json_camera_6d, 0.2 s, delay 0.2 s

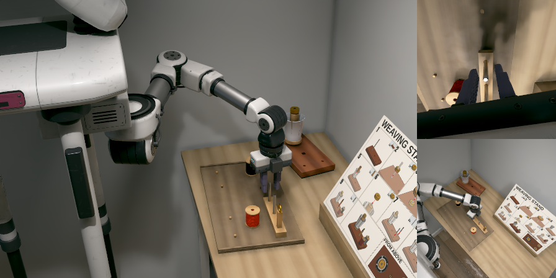R 181 139 1590, 4 86 51, 94 -20 27, 29. Base. Camera 1857, -4 -86 -51
{"arm": {"position": [0.181, 0.139, 1.590], "rotation": [-0.337, -0.472, 0.814, 0.941, -0.205, 0.271], "gripper": 0.029}, "base": [0.000, 0.000, 0.000]}

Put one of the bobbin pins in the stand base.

{"arm": {"position": [0.181, 0.143, 1.593], "rotation": [-0.337, -0.473, 0.814, 0.941, -0.206, 0.270], "gripper": 0.024}, "base": [0.000, 0.000, 0.000]}
